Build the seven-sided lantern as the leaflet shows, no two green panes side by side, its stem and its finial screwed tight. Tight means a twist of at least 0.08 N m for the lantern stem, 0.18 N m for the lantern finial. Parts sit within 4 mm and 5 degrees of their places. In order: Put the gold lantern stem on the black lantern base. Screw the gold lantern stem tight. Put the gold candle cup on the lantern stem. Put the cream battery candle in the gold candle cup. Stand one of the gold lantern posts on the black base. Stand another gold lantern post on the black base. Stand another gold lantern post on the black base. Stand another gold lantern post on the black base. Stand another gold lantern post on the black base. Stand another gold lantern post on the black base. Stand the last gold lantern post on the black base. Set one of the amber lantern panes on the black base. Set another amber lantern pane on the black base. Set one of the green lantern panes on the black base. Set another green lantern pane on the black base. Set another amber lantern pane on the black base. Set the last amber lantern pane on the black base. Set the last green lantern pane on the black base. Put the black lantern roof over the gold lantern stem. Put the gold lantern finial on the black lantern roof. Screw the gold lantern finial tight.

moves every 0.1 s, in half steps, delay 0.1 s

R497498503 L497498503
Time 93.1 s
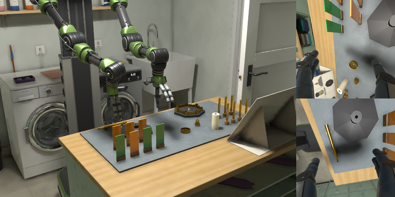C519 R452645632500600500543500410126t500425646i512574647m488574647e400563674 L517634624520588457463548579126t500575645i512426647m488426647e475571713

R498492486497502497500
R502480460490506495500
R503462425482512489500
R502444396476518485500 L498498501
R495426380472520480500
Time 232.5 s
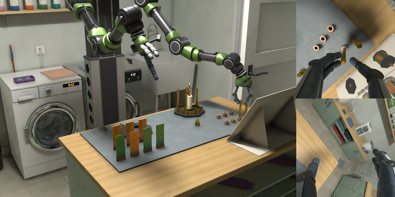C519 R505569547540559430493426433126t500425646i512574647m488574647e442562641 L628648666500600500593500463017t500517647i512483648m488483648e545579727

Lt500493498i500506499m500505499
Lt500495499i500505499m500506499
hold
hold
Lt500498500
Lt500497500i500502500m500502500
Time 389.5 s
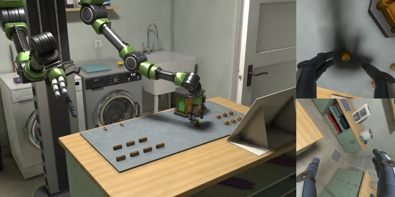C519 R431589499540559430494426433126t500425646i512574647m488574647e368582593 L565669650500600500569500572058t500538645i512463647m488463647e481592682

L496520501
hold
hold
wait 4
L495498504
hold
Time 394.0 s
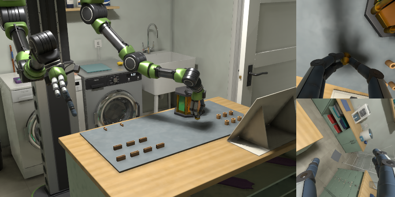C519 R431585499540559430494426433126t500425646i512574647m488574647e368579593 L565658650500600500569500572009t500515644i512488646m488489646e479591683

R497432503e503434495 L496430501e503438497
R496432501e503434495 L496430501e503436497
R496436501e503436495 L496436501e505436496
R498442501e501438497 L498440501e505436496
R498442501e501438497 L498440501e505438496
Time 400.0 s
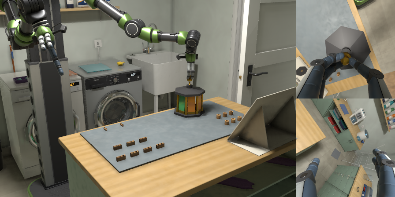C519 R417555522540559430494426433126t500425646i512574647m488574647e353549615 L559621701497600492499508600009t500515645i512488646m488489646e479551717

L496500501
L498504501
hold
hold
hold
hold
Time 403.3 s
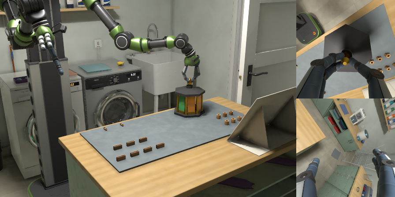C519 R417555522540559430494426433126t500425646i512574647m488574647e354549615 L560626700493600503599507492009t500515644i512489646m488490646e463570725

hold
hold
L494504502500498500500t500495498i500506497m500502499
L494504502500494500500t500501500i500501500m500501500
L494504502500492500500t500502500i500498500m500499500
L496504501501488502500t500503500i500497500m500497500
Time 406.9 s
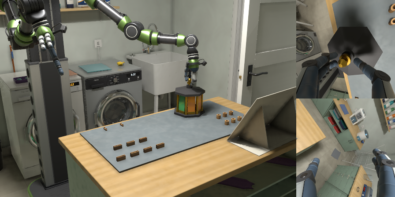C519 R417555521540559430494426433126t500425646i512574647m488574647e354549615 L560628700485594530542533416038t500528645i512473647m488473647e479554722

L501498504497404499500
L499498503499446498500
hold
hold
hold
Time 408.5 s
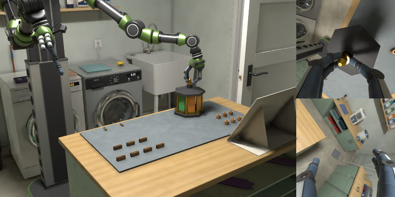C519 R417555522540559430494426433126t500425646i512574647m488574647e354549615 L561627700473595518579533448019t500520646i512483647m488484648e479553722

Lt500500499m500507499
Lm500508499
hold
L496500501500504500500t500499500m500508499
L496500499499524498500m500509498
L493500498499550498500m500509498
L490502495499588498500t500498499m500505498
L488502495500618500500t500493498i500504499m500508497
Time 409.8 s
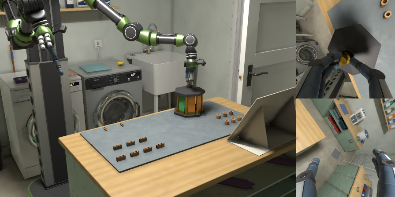C519 R417555521540559430494426433126t500425646i512574647m488574647e354549615 L558627699508594532477533409016t500518645i512484646m488487648e475558722

L485500507498654501500
L486500509498652501500
L489500510501654502500
L491500511501652502500
L493498511501652502500
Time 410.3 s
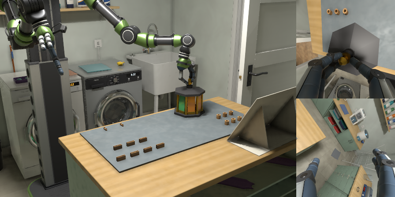C519 R417555522540559430494426433126t500425646i512574647m488574647e354549615 L558627701533594508409534477016t500518645i512484646m488487648e472562724

L495500512501652502500
L497500511501654502500
L499500511503654501500
L501500510503654501500
L503500510503654501500
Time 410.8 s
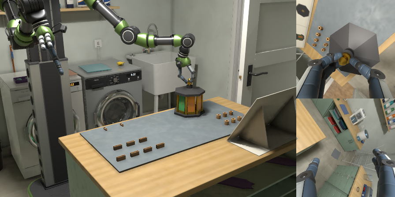C519 R417555522540559430494426433126t500425646i512574647m488574647e354549615 L558627702523594475435534568016t500518645i512484646m488487648e473561725

L504500507503654501500
L506500504502654499500
L505500503502654499500
L504500501502654499500
L504500499502652499500
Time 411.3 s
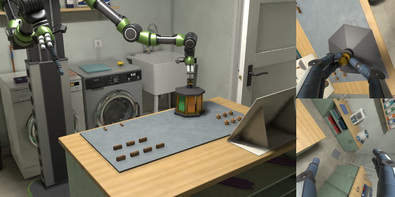C519 R417555521540559430494426433126t500425646i512574647m488574647e353549615 L560627702490594468529534589015t500518645i512484646m488487648e477557725

L503500497501652497500
L503500495501644497500
L501500497501606497500
L498500501501560497500
L497500505501524497500i500510496m500513495
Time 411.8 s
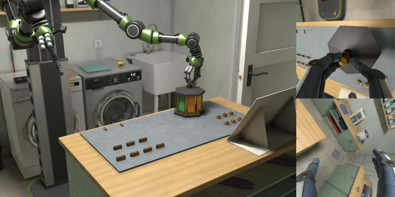C519 R416555521540559430494426433126t500425646i512574647m488574647e353549615 L561627701469594487587533536015t500518645i512484646m488487648e480553724

hold
hold
hold
L496500506500498500500t500494498i500505498m500507498
L496500508502494499500t500501500i500501500m500501500
L496500508502492499500t500502500i500499500m500499500
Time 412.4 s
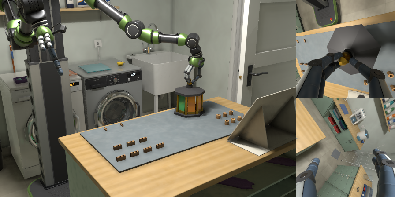C519 R417556521540559430494426433126t500425646i512574647m488574647e353549615 L561627701470595488588533534016t500518645i512483646m488486648e479554724

L496500508502488499500t500503500i500497500m500497500
L494500508500474500500t500504500i500497500m500496500
L492500509500454500500t500508500i500492500m500489499
L489500510500418500500i500490499m500486498
L486498509500386500500i500494500m500486498
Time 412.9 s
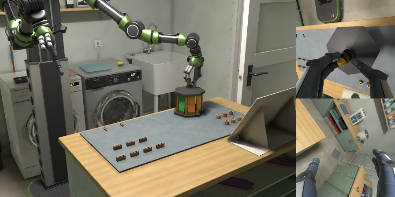C519 R417555522540559430494426433126t500425646i512574647m488574647e354549615 L561628702474594481577533554033t500526645i512475647m488476647e478555725

L485496507500364500500m500495499
L485496505500354500500m500501500
L484496503500350500500
L484496503501348502500
L483498499501348502500
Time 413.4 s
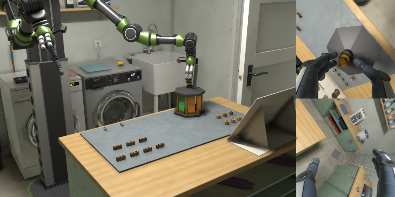C519 R417555521540559430494426433126t500425646i512574647m488574647e354549615 L559628702502594467495533594038t500528645i512472647m488472646e474560726

L484498497501350502500
L484498495501350502500
L487496494501350502500
L489496493501350502500
L492498490499350503500
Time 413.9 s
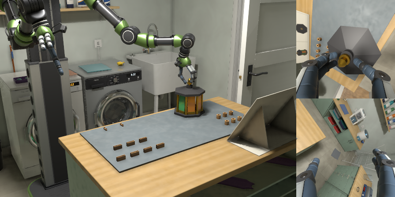C519 R417555521540559430494426433126t500425646i512574647m488574647e354549615 L558627701530594486415533542038t500528645i512472647m488472646e472562725

L494498489498350501500
L496496489498348501500
L497496490498348501500
L499496492498348501500
L502496493498348501500
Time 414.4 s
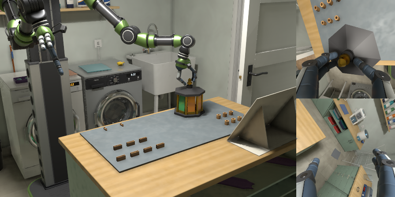C519 R417555521540559430494426433126t500425646i512574647m488574647e354549615 L558627699528594519423533446038t500528645i512472647m488472646e473561723

L504498494498348501500
L507496496498348501500
L508496498498350501500
L508498499497350499500
L508498504497350499500
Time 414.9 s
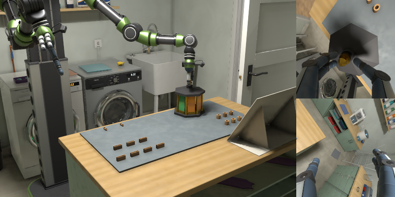C519 R417555521540559430494426433126t500425646i512574647m488574647e354549615 L560627699496594533510533406038t500528645i512472647m488472646e477555722

L506498506499350498500
L506496506499358498500
L503496503499396498500
hold
L497496499499478498500
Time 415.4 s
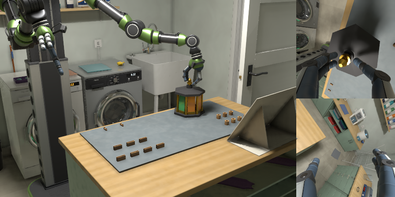C519 R417555522540559430494426433126t500425646i512574647m488574647e353549615 L561628700473594519576533444038t500528645i512472647m488472646e480553722

hold
hold
hold
Lt500496501i500505500m500504501
hold
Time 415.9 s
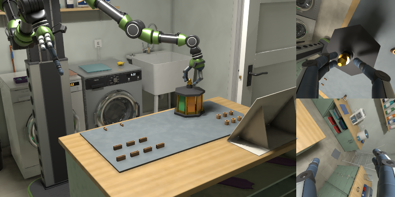C519 R417555521540559430494426433126t500425646i512574647m488574647e353549615 L561628699473595518579532448036t500527645i512473647m488473647e479553722

Lt500495500i500505500m500505500
Lt500494500i500505500m500506500
Lt500494500i500505500m500506500
Lt500495500i500505500m500506500
Lt500494500i500505500m500506500
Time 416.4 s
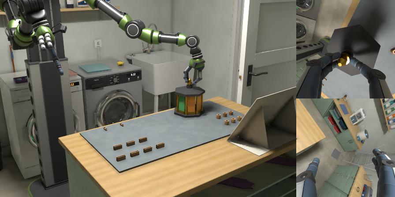C519 R417555521540559430494426433126t500425646i512574647m488574647e354549615 L561628699473595518579533448019t500518646i512481647m488482647e479553722

Lt500499500i500501500m500506500
L496496501500512500500t500495498i500504498m500504498
L494498500500534500500t500494497i500505498m500504498
L491498497500568500500t500492497i500506499m500505498
L486496496500604500500i500505499
L484496495500630500500t500492498m500505499
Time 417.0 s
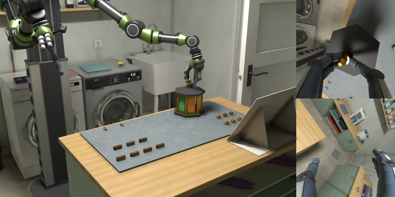C519 R417556521540559430494426433126t500425646i512574647m488574647e354549615 L560627699479594526559533427016t500517645i512483647m488484647e479554722

L482498497500644500500t500492497i500506498m500506498
L483498499498650501500t500490497i500507498
L482496502498652501500
L482496504498652501500t500489496i500508497m500507497
L483498507498650501500
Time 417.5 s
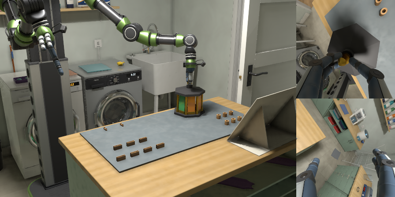C519 R417555521540559430494426433126t500425646i512574647m488574647e353549615 L558627699512594531467533412015t500516645i512483647m488484647e474559722

L486498509500650500500t500488495i500510496m500509497
L489498510501650502500
L489498512501650502500t500487495i500511496m500510497
L491498511501650502500
L495498512501652502500
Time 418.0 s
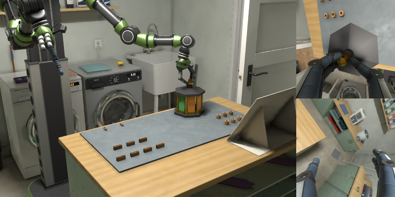C519 R417555521540559430494426433126t500425646i512574647m488574647e354549615 L557628700533594504407534486015t500516645i512483647m488484647e472562724

L497498511501652502500
L499498511503652501500
L501498510503652501500
L505498509502652499500
L506498506502652499500
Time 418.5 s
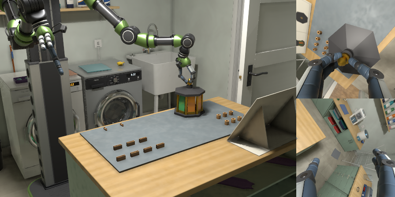C519 R417555522540559430494426433126t500425646i512574647m488574647e354549615 L558628702523594476435534568015t500516645i512483647m488484647e473561726

L508498504502652499500
L507498502502652499500
L506498498502652499500
L507496496502652499500
L504496494501652497500
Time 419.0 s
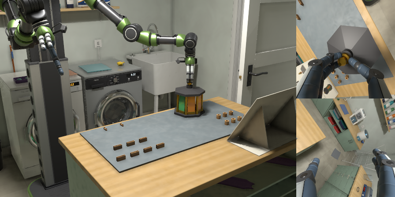C519 R417555522540559430494426433126t500425646i512574647m488574647e353549615 L560628702490594468528533590015t500516645i512483647m488484647e477557725

L503498491501652497500
L501498491499626496500
L498498494499580498500
L497498499499538498500
hold
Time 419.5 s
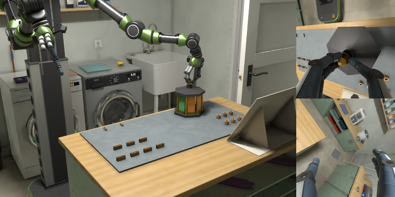C519 R417556521540559430494426433126t500425646i512574647m488574647e353549615 L561628701470594488587533537015t500516645i512483647m488484647e480553724

hold
hold
L494498502499496498500m500510496
L494498502499494498500t500493497i500506497m500505497
L494498502499492498500t500504499i500497499m500496499
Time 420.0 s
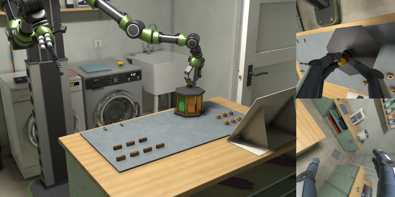C519 R417556521540559430494426433126t500425646i512574647m488574647e353549615 L561628701470595488588532536016t500516645i512483647m488484647e479553724

L494498502498488501500t500512501i500491500m500490500
L495496504498474501500t500513501i500490500m500489500
L493496504497452499500m500491500
L491496505499418498500t500503500m500496500
L487498506500386500500i500499500m500499500
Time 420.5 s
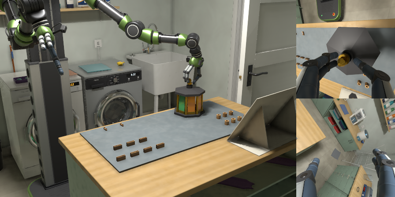C519 R417555522540559430494426433126t500425646i512574647m488574647e354549615 L561628702474594481577533555039t500529646i512473646m488472646e478555725

L485498507500362500500
L483498507500354500500
L483498506500350500500
L484496503501350502500
L485496499501350502500
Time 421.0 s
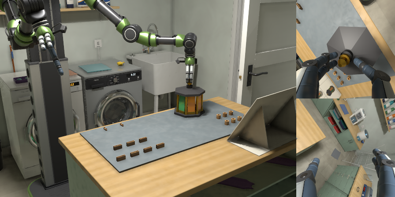C519 R417555522540559430494426433126t500425646i512574647m488574647e354549615 L559628702503594467494533594039t500528646i512473646m488472646e474560726

L486496496501350502500
L486498494501350502500
L486498494501350502500
L489496491501350502500
L491496490500350500500
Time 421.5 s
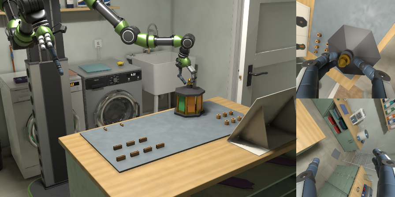C519 R417555521540559430494426433126t500425646i512574647m488574647e354549615 L558628701530594486415533541039t500528646i512473646m488472646e472562725

L492496490498350501500
L494498489498348501500
L497498490498348501500
L501498491499348503500
L501496491498350501500
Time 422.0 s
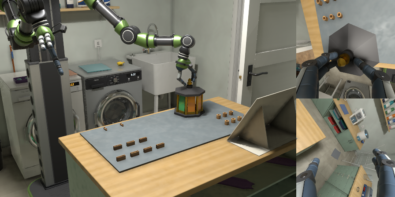C519 R417555521540559430494426433126t500425646i512574647m488574647e354549615 L558628699525594522429533438039t500528646i512473646m488472646e473561723

L504496492498350501500
L504496494498350501500
L508494498497348499500
L509496501497348499500
L509496503499350498500
